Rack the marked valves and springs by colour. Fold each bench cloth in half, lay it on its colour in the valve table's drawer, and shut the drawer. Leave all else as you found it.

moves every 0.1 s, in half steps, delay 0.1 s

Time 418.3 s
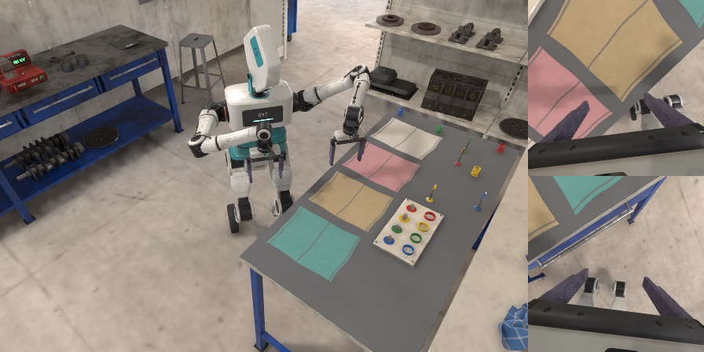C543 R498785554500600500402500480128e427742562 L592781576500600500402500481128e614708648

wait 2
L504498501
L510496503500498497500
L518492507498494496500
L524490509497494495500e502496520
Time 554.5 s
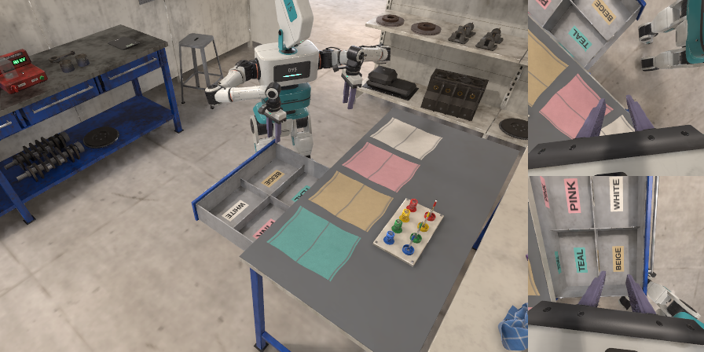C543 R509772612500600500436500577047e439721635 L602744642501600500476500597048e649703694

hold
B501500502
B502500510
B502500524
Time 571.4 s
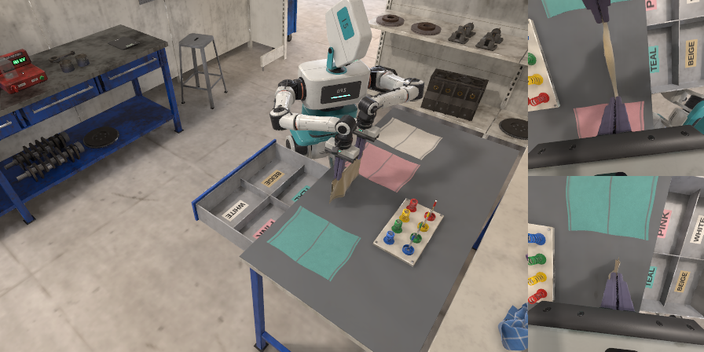C543 R574764530500600500423500564002e516716572 L602764563500600501424500565002e663705606

B500500488
B500500477
R497500500 L497500500 B500500467
B500500457
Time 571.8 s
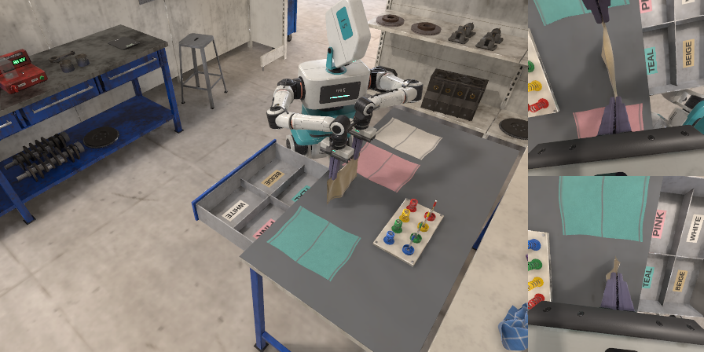C543 R565764531500600500428500569002e509716577 L595764562500600501428500570002e658705601

B500500448
R497500500 B500500441
B500500434
L497500500 B500500429
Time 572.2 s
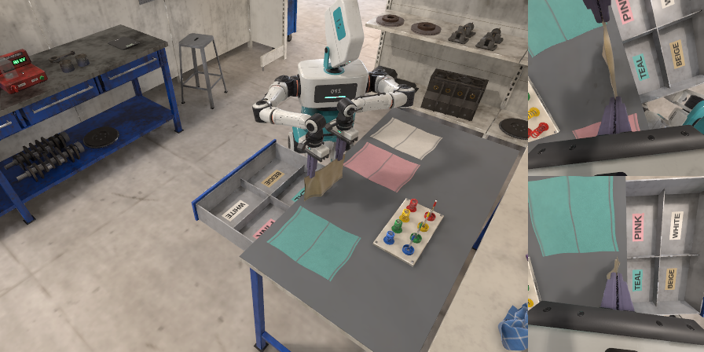C543 R539764536500600500441500581002e492716592 L574764562501600501442500581002e644705589

B500500425
L500500500499500502500 B500500423
R499500502500502500500 L500500500 B500500423
B500500424
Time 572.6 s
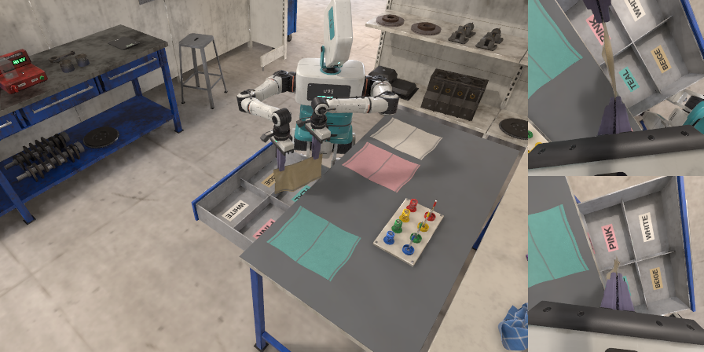C543 R507764550500600500462500593002e475716615 L548764567500600500463500593002e622705577

B500500426
B500500430
R503500500 B500500435
B500500442
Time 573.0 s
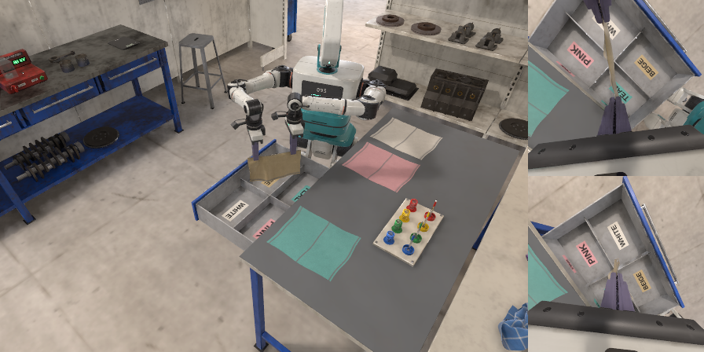C543 R482764570500600500483500599002e464716640 L525764577500600500484500599002e599705571

B500500450
L501498498 B500500458
R501500498 B500500468
L501500498 B500500479
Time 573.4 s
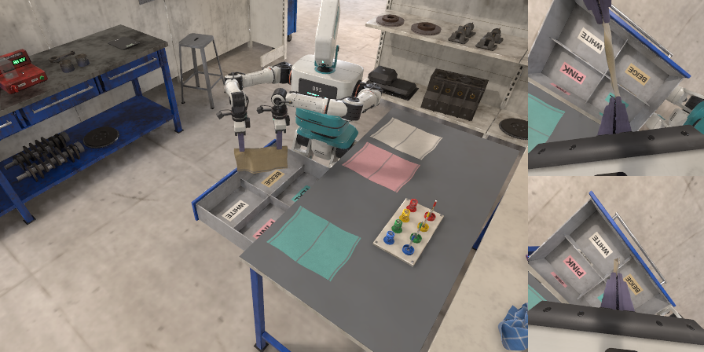C543 R469764584500600500497500600002e461716656 L512763585500600500497500600002e585704569

B500500489
R503500497 L504500498
R501500498500498500500 L503500500
L500500500
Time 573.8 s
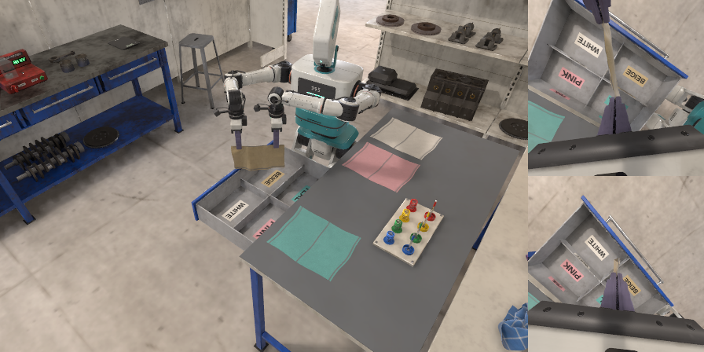C543 R468764586500600500498500600002e460716658 L511763587500600500499500600002e584705569

hold
hold
hold
hold
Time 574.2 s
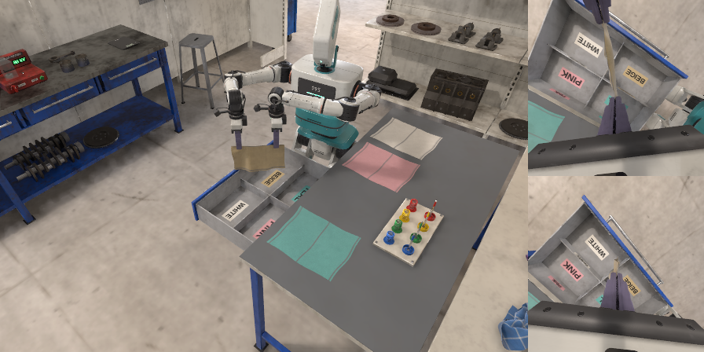C543 R467764586500600500498500600002e460716658 L511763587500600500499500600002e584705569

hold
hold
hold
hold
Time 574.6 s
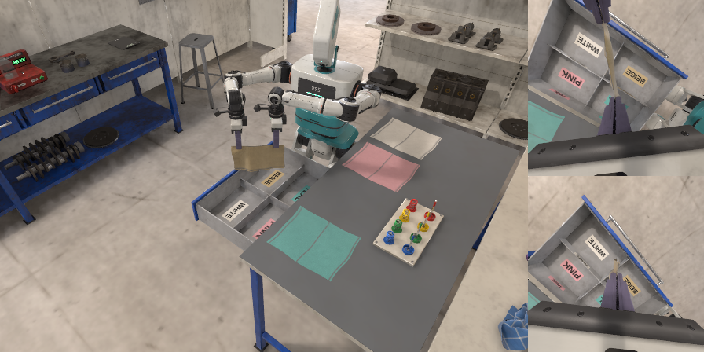C543 R467764586500600500498500600002e460716658 L511763587500600500499500600002e584705569

hold
hold
hold
hold
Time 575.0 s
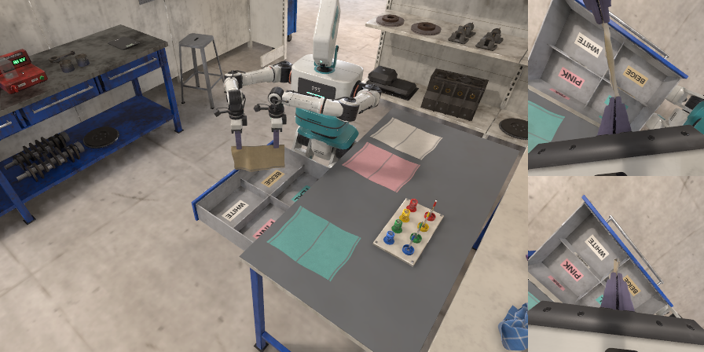C543 R467764586500600500498500600002e460716658 L511763587500600500499500600002e584705569

hold
hold
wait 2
R500500503500498500500 L501500506500498500500
R502502504500496500500e498492506 L501502511500496500500
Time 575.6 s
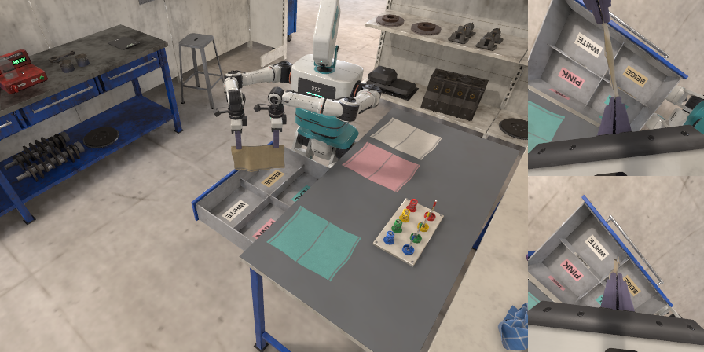C543 R467764586500600500498500600002e460716658 L511763587500600500499500600002e584705569

R502504507500492500500e496488507 L500504518500492500500
R501502508500490500500e495490509 L502504523500490500500
R502504510500488500500 L504506529502488501500
R505508512502484501500 L505506535503484500500
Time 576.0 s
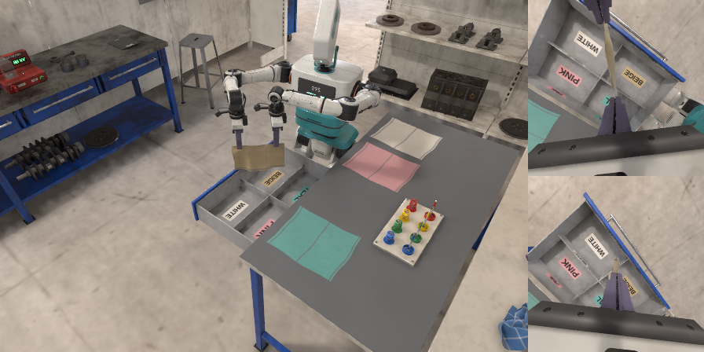C543 R468764587500600500491500600002e459714660 L511764591500600500492500600002e583704569

R507510514502482501500 L502508538503482500500
R506508515503482500500 L502508541500482500500
R506508515503484500500 L503510544500484500500
R507508516502484501500 L504510542503484500500
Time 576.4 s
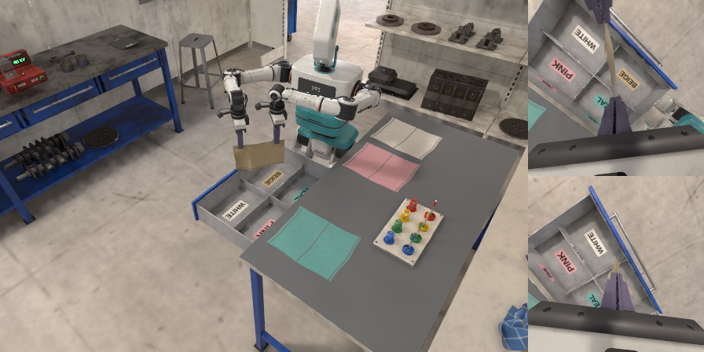C543 R469766590500600501478499598002e458715662 L512766600499600500479499598002e581704571

R508508515500482500500 L502510541503482500500
R510508513500482500500 L501508543503482500500
R510508516503482500500 L501508543502482501500
R510508516503482500500 L500508541502482501500
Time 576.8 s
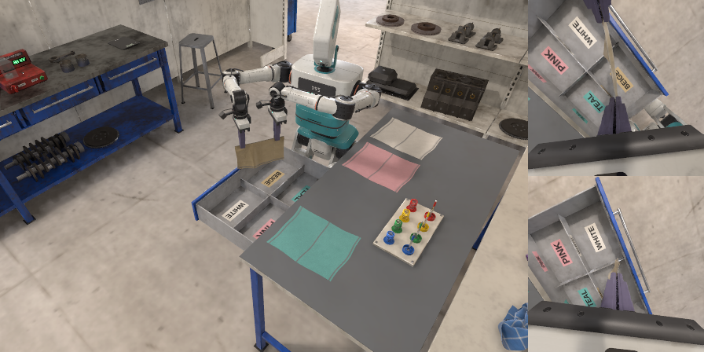C543 R471768594499600501465498594002e456716665 L512768609499600502466498594002e579704572

R508506515502484501500 L500508541503482500500e487488515
R508506515502484501500 L500508541501482498500e486490517
R510506516500482500500 L499508538500484500500
R511506515500482500500 L499508538502484501500
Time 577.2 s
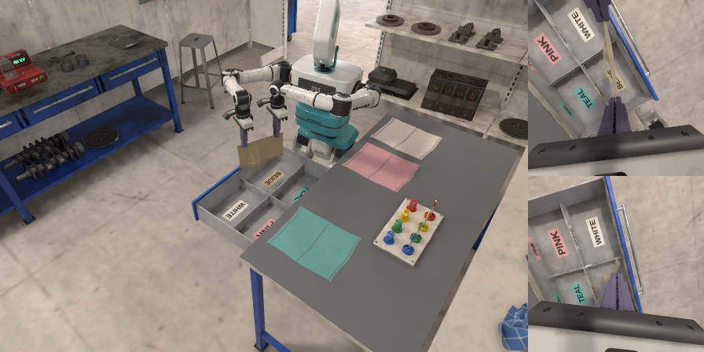C543 R473770597498600502453497588002e455717667 L512770618499600502453498588002e576703576

R511506515502482501500 L499508538502482501500
R513508516503482500500 L498508540503482500500
R512510517503482500500 L496506539503482500500
R512510517500482500500 L496508539502482501500
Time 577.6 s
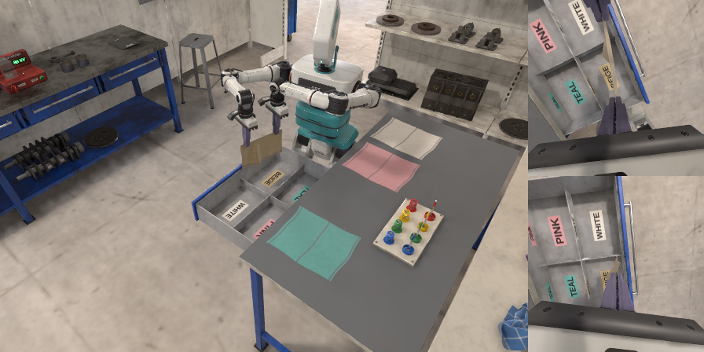C543 R476772601497600503441496581002e454718669 L511772627498600503442496581002e572702579

R513510516500484500500 L498510537502484501500
R513512516502484501500 L496512536502484501500
R513518516502484501500 L496516536503484500500
R510522516502484501500 L493522536503484500500
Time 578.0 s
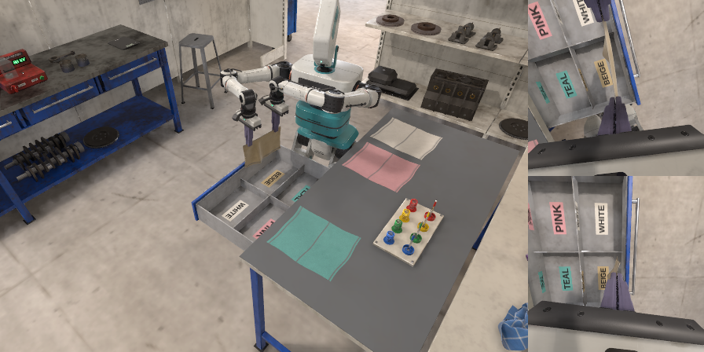C543 R478774604497600503432495573002e453719671 L511774634497600503433495574002e570702582

R507528516503486503500 L493528533503486503500
R506534515503488503500 L493536530503488503500
R503542513503492503500 L494542523503492503500e488514508
R498544509503496503500 L493544515505496504500e492514504
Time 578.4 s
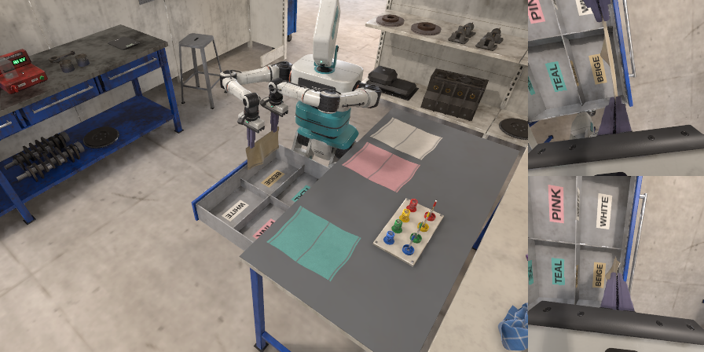C543 R481781608494600505424493565002e453723672 L509781642495600505425493565002e565705586

R495546506503498503500 L494544511505500504500
R493546505502500504500 L496542507505500504500
R492544506502500504500 L495542506503500505500
R495542506502500504500 L495542503
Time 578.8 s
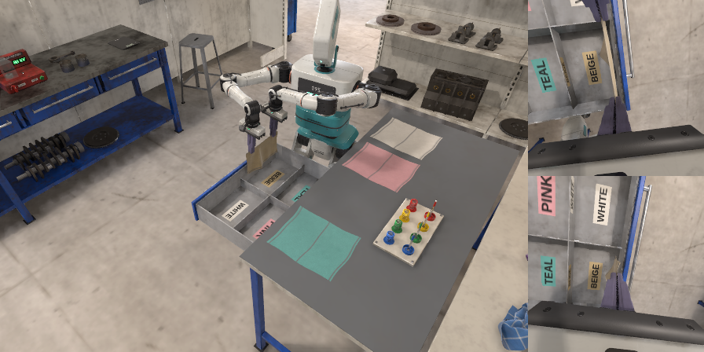C543 R479791610492599507424489564002e452727673 L508791644492599507424489564002e564710585

R495542503502500504500 L493540505503500503500
R495540503503500503500 L492538506503500503500
R493534505503500503500 L493534505503500503500
R492530506502500504500 L492530506502500504500
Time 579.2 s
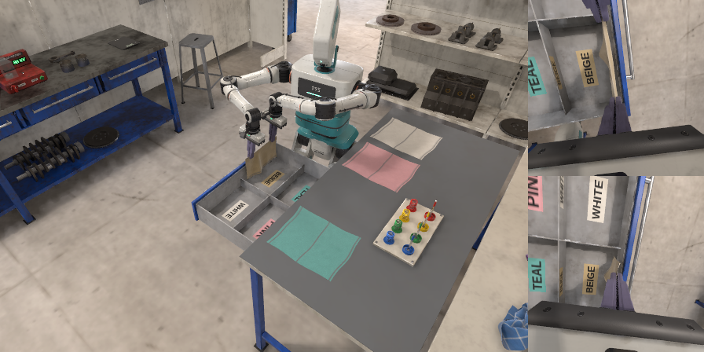C543 R478800611490599510424486564002e453731672 L506800645490599509425487564002e563715585

R492526506 L495528506502500504500
R494524508500500503500 L495526506503500503500
R493522505e500498500 L495520506503500503500
R495518503502500501500e500498500 L495516503
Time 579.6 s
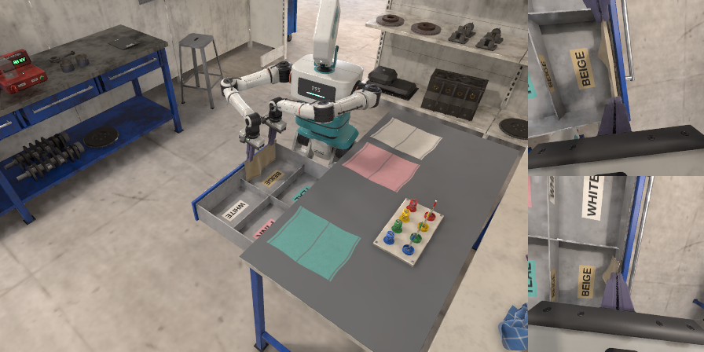C543 R477806612488599510425484564002e453733673 L505805646488599511425484564002e563718586

R496508502502500501500
R499504502
hold
hold
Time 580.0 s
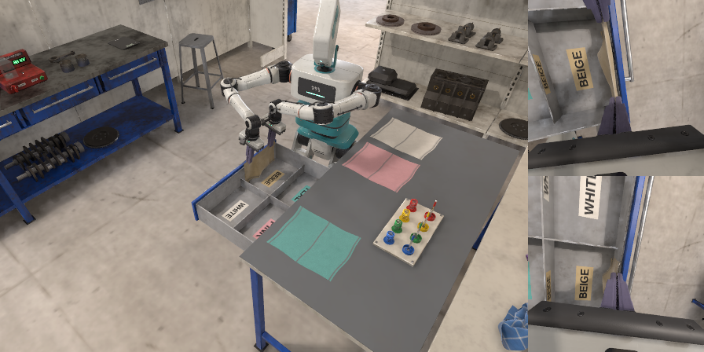C543 R476808613487599511425483564002e453733673 L504807646487599511425483564002e562719586

L499500502
hold
hold
hold
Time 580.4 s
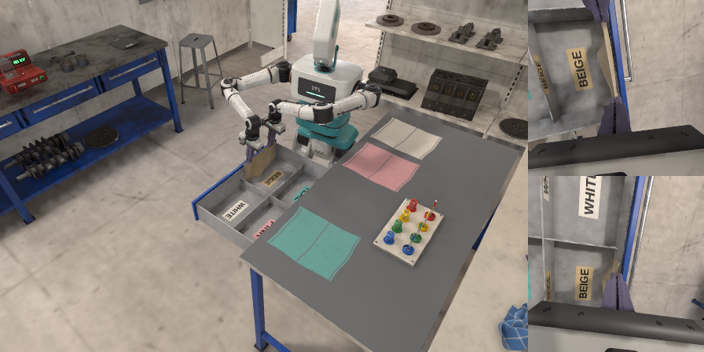C543 R476808613487599511425483564002e453733673 L504807647487599511425483564002e562719586

hold
hold
R504506495502500501500 L504506495502500501500
R508512491 L509512489
R512514489 L513516487502500501500
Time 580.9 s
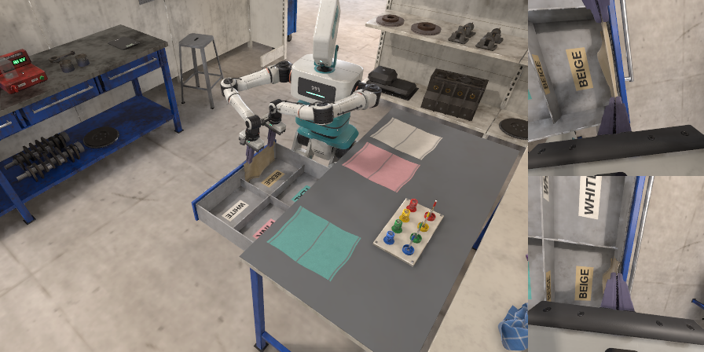C543 R477809612487598512425482564002e454733671 L505808646487598512425482564002e563720585

R514514486500498503500 L513516487502500501500
R516514484502498504500 L516516487503500503500
R518514484503500505500 L518514484505498504500e520500475
R520514483 L521514484505500504500e522496477
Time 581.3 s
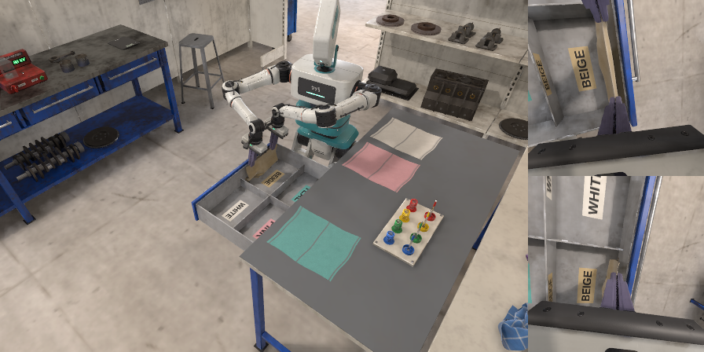C543 R479812609485598513425480563002e455734667 L507811643485598513425481564002e565721582

R518514484502500504500 L521514484502500504500e522498477
R518514484503500503500 L521514484503500503500
R520514483503500503500 L520516485503500503500
R518518484502500504500 L518520484
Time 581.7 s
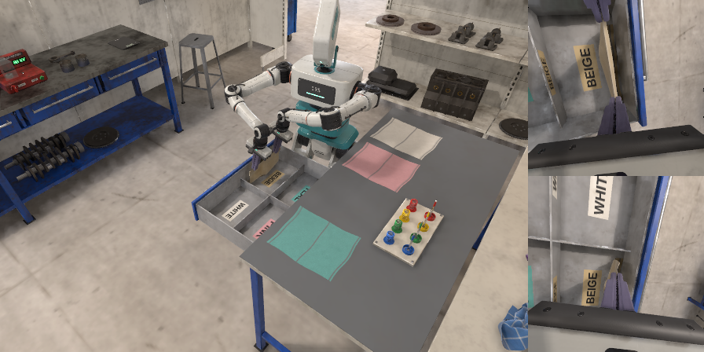C543 R484815605482597515426476563002e460737659 L512815639482597516426476563002e571722575

R517518486502500504500 L517518486502500501500
R517518486 L517520486503500503500
R517516486502500501500 L517518486
R515514489 L515516489502500501500
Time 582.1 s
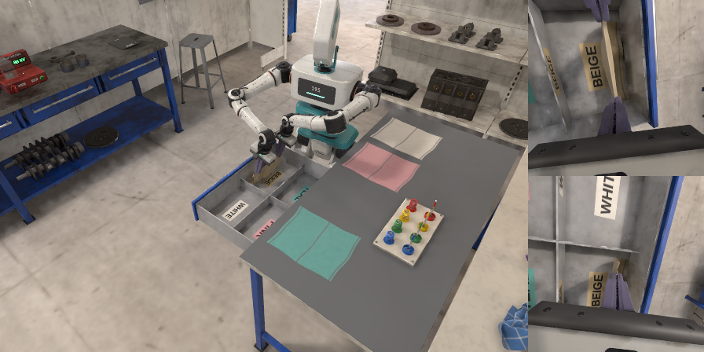C543 R488819602480596517426474562002e464739653 L516819636480596517426474562002e575724572

R512512492500498503500 L510512491502500501500
R507508495 L505506494
R501502498500500500500
R500500500
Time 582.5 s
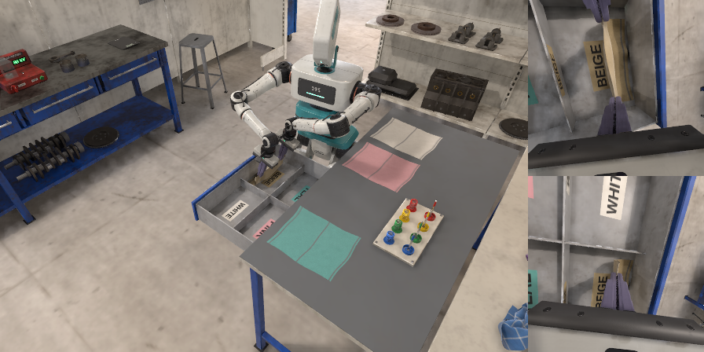C543 R490821601478596517426472562002e466740651 L518821634479596518427473562002e577725570

hold
hold
R504506495502500501500 L504506498
R506512492 L508512494
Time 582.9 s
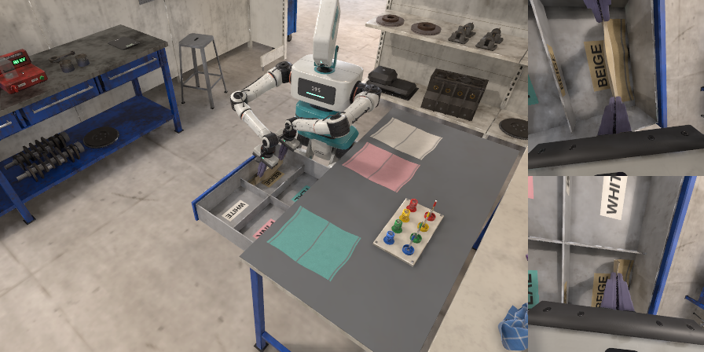C543 R490822600479596518426472562002e467741651 L518822634480596518427473562002e577725570

R512518489 L515518489502500501500
R514522486500500503500 L517520486503500503500
R518522484 L518522484
R520520483500500503500 L518524484502500501500
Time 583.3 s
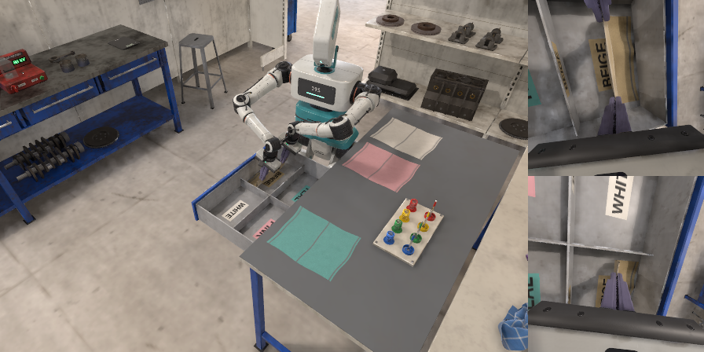C543 R494826597478596519427471562002e471743647 L522826631478596519427471562002e581728567

R518522484502500501500 L517524486502500501500e516508490
R518524484502500501500 L514524486500500503500
R517522486 L514524486500500503500
R515522489500498503500 L516524487502500501500
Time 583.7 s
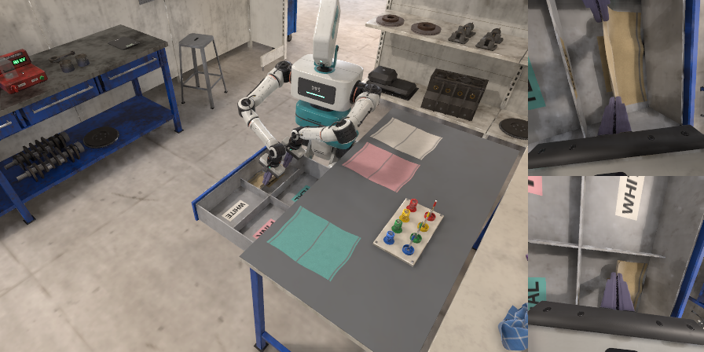C543 R497831594477595520427469561002e475745643 L525831628477595520427470562002e584730566

R512522489 L515522489502500501500
R510522491502500501500 L512520489503500503500
R510522491502500501500 L512520492
R510520491500500503500 L509520492502500501500
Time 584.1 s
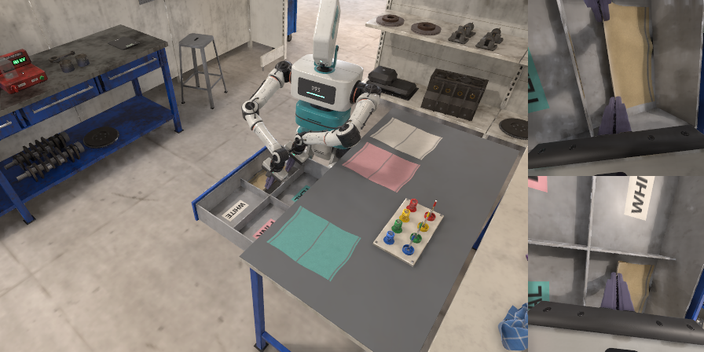C543 R500836592475595521427468561002e480748640 L528836626476595521428468561002e588733563

R509518492500500503500 L508518494500500503500
R508514491502500501500 L508516494
R505508494
L501502498
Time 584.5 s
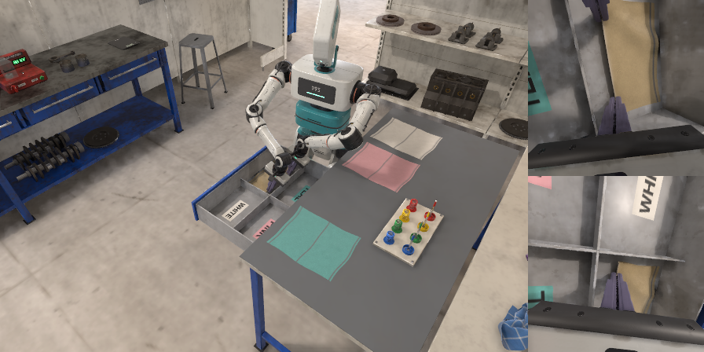C543 R502839590474594522428466560002e485750638 L530839624474594522428466561002e590736562

hold
hold
R503502497 L504500498
R507502495 L507502495502500501500
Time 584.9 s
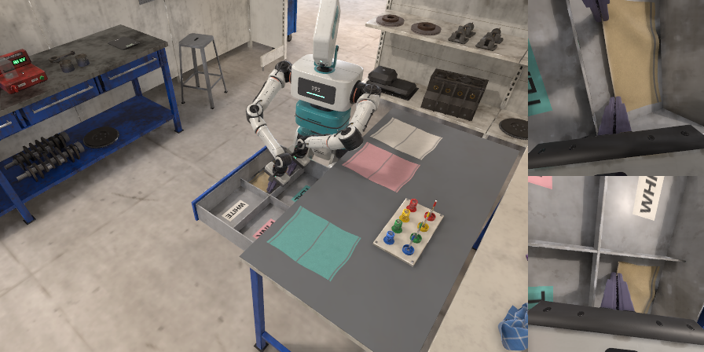C543 R502839590474594522428466560002e485751638 L530839624474594522428467561002e591736562

R507500495 L505502497
hold
R500500500 L500500500
hold
R500500500500500500514 L500500500500500500515
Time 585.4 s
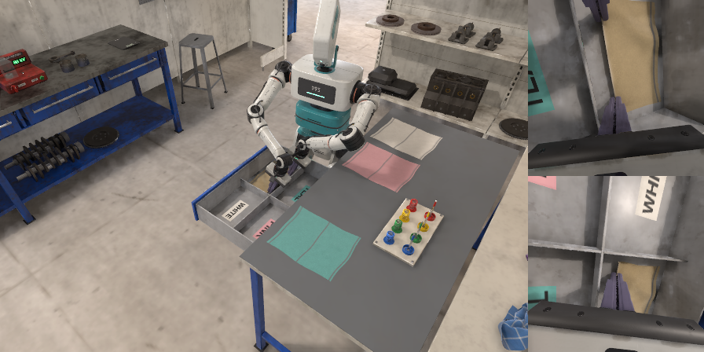C543 R503839589474594522428466560002e487751637 L531840623474594522428466561002e592737562

R500500500500500500510 L500500500500500500510
hold
hold
hold
hold
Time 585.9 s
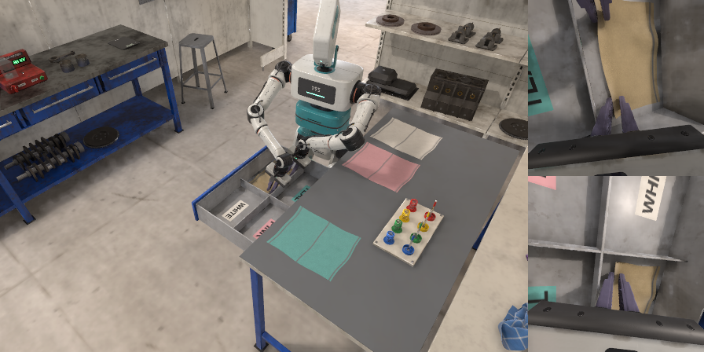C543 R503839589474594522428466560012e487751637 L531840624474594522428466561012e592737562

hold
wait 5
R501492498 L501492498
R503484497 L504484495498500499500e496478499
R504476495498500499500 L504476495e496472499
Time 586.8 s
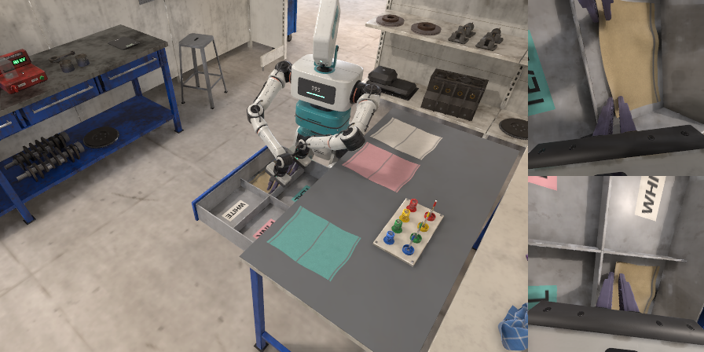C543 R503838589474594522428466560012e487750637 L531838623474594522428466561012e592736562

R504472495 L505472497500500497500e504474495
R507468495498500499500 L505470494
R508470496 L507470495498500499500
R505468497500500497500 L507470495497500497500
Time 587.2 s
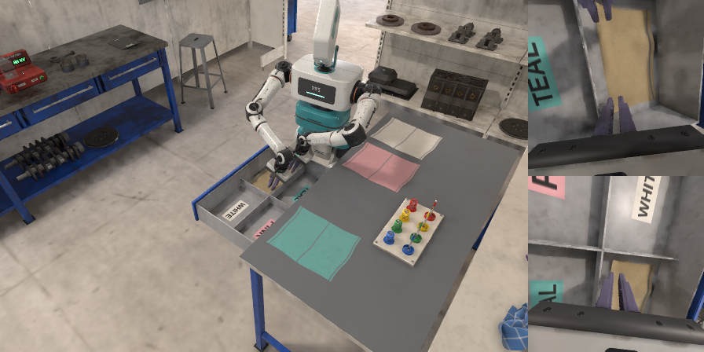C543 R505831588475595521427468561012e485747636 L533831622475595521428468561012e593729560

R504464495498500496500 L504466495498500496500
R503458497495500493500 L504458495495500493500
R503450497494500492500 L504450495494500492500e489450507
R504442498492500491500 L504442498491500490500
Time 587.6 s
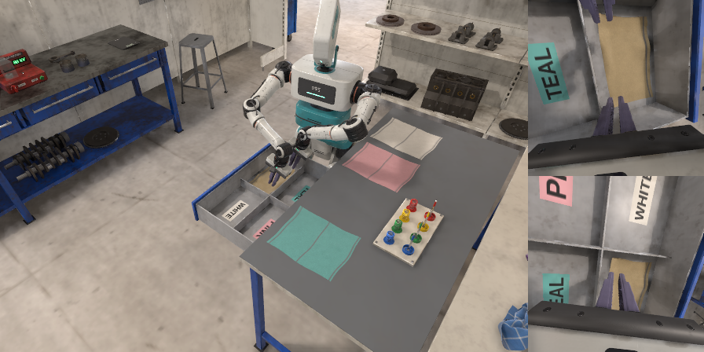C543 R505823587479596518426472562012e482743637 L533824621479596518427472562012e593724560

R506438499491500490500 L501436498490500487500
R503438500490502487500 L501436498490500487500
R501440498492502488500 L501440498491502490500
R501448498493500489500 L501446498492502491500
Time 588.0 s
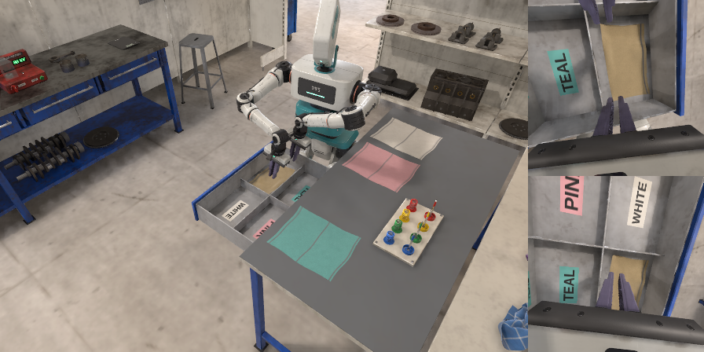C543 R506808587488599510425484564012e473736643 L534808620488599510425484564012e589709564

R503456497494500492500 L501456498493500489500
R501468498495500493500 L501468498494500492500
R500478500497500495500 L501478498497500495500e493480512
R500490500
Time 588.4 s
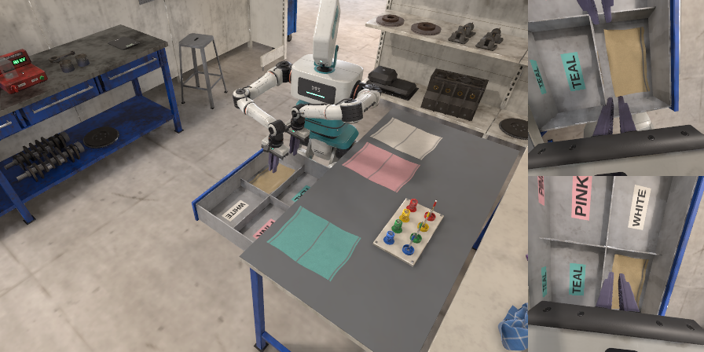C543 R506801587493600506424491564012e470733645 L534801620493600506424491565012e588705566

L500498500500500500500
hold
R500500500
R499498502 L500498500
R496488502498504499500 L501488496498504499500
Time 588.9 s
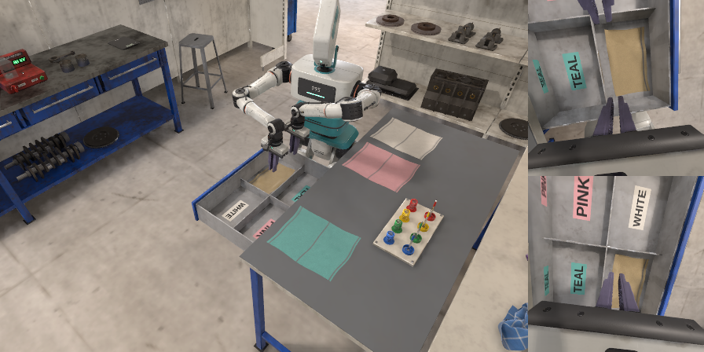C543 R506800587493600505424491564012e470733646 L534800620494600506424492565012e587703567

R492476501495508496500 L504476493495508496500
R489462501494514495500 L506464487494514495500
R487452503494522492500 L508456478494522492500
R490460499495526493500 L517462467494526492500
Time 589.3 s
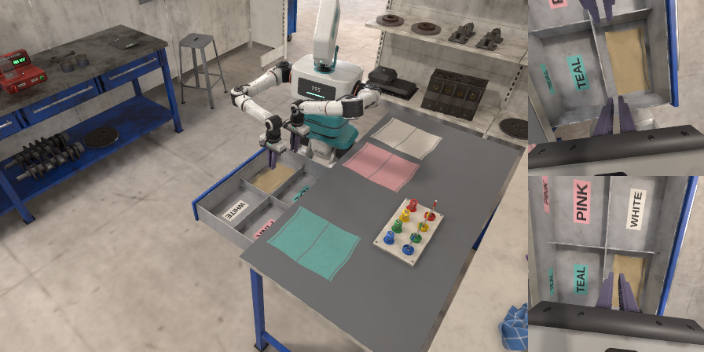C543 R504794587497600502429496571012e466730650 L535794618497600503430496571012e589700567

R493476496495530496506 L523474460495530496506
R501486493498534499500 L530486452497534497500
R505492491500536500500 L533494447498534499500
R508498491500536500500 L536498444500536500500e558506478
